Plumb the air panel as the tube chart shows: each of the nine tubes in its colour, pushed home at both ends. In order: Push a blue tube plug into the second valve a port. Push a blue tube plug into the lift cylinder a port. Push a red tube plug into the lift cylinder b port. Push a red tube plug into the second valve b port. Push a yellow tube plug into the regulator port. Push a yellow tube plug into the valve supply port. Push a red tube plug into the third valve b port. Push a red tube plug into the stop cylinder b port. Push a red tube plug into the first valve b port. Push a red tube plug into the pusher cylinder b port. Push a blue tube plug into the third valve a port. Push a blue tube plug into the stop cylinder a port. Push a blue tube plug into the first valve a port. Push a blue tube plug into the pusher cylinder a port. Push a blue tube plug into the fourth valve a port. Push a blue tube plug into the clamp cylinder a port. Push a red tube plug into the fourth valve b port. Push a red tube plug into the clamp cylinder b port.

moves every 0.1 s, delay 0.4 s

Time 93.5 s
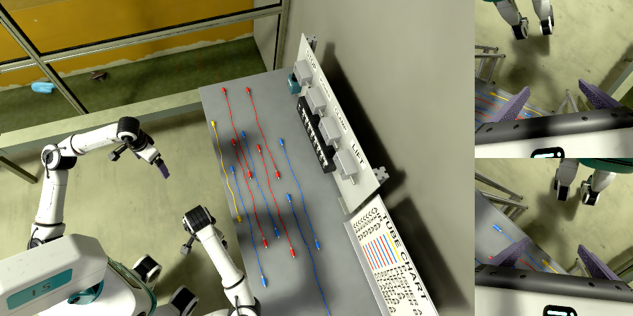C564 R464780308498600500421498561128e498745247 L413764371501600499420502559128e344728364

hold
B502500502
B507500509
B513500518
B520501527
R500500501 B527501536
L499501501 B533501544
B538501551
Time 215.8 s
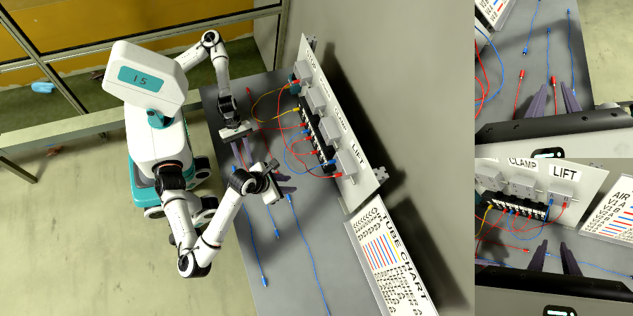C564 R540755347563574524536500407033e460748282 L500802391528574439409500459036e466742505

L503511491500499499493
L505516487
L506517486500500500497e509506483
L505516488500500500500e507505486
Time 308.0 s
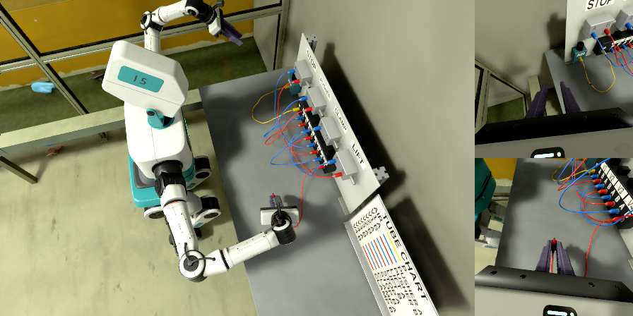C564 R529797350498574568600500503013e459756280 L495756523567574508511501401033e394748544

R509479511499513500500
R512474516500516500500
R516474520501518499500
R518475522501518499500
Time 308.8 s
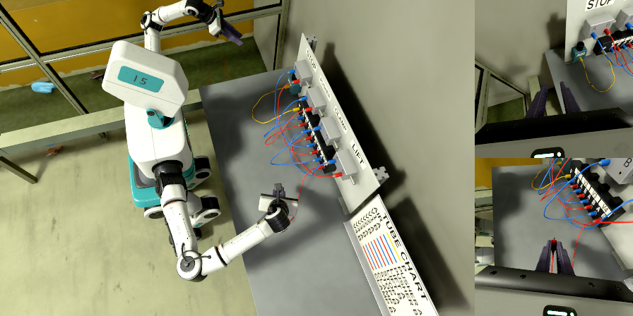C564 R535783358518574565597499474013e459752281 L495756523567574508511501401033e394748544

R521478526501518499500
R521478526501518499500
R521479525500518500500
R522479524500519500500
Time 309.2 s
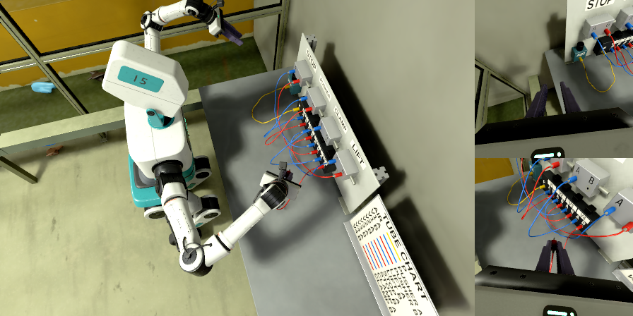C564 R544773369535575557585499448013e463739286 L495756523567574508511501401033e394748544

R522480524500519499500
R521482523500518499500e510469537
R522489519500518499500e514480535
R522498516501518500500e518489532
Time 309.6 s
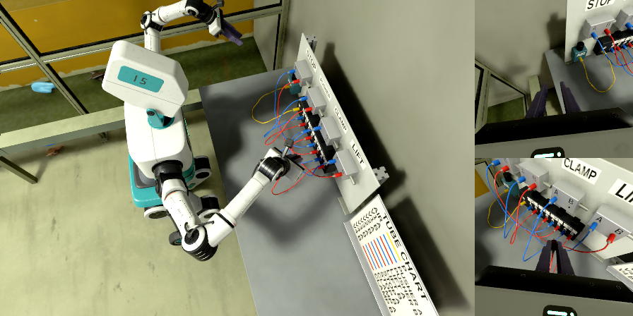C564 R551765379548574547571499429013e467726295 L495756523567574508511501401033e394748544

R522506513501517499500e518494529
R520511509500516499500e518498525
R515511505500511499500e515503517
R509509502501507500500e510505508
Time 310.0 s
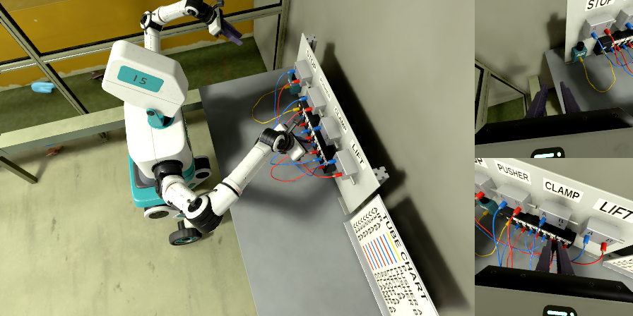C564 R560758389559574531548499412013e471712312 L495756523567574508511501401033e394748544

R504504500e505503503
R501501500e502501501
hold
hold
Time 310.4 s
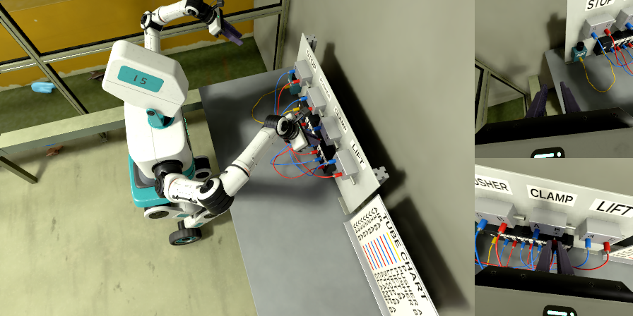C564 R569762393565574516526499403013e480712323 L495756523567574508511501401033e394748544

hold
R504500500
R508500501499500500500e508506503
R510500503e512510503
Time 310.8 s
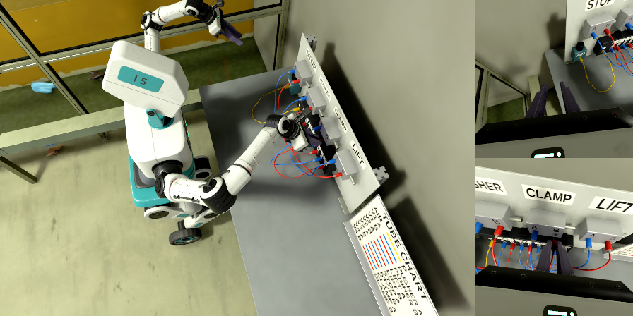C564 R569763393566574516524500403013e480712323 L495756523567574508511501401033e394748544

R512499503e512510503
R512499503e511510503
R513500504e510511502
hold
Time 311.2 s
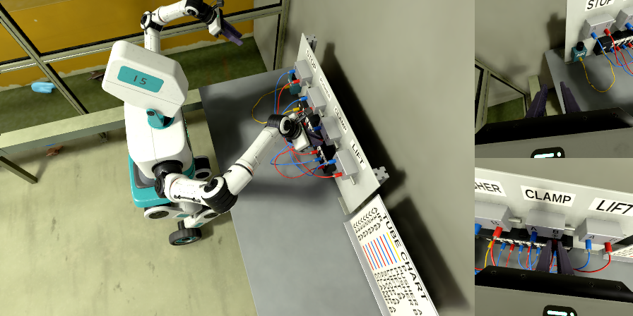C564 R572763394565574515524499403013e483715325 L495756523567574508511501401033e394748544

hold
R503500501
R498500500
hold
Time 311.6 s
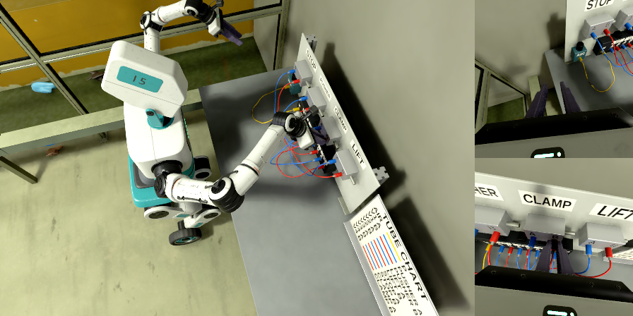C564 R574763394564575515524499403014e486718326 L495756523567574508511501401033e394748544

hold
hold
hold
R498499500500500500514
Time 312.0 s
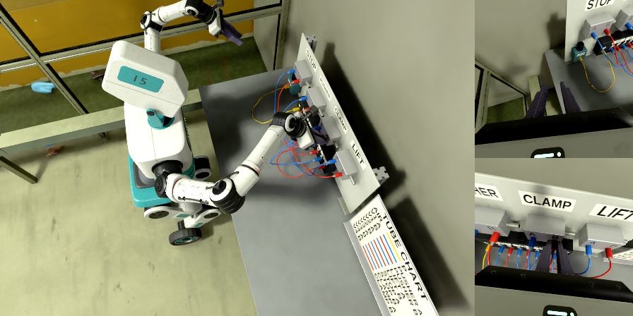C564 R574763394566574515524499403014e486718325 L495756523567574508511501401033e394748544

R498499500500500500512
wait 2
R499500500
hold
R497497499
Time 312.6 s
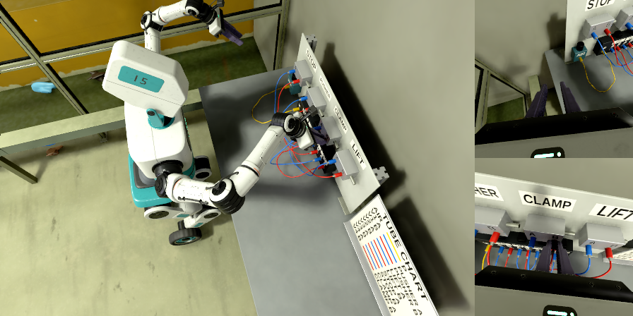C564 R574763394566574515524499403019e486718325 L495756523567574508511501401033e394748544

R491490498
R483480496501500500503
R475471494
R470466493500500500505e484491489
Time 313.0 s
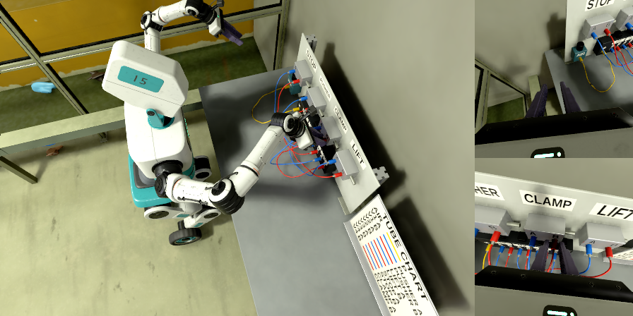C564 R573762394566574515524499403026e485718324 L495756523567574508511501401033e394748544

R468464493
R469464492499500501503
R470465493
R475471494
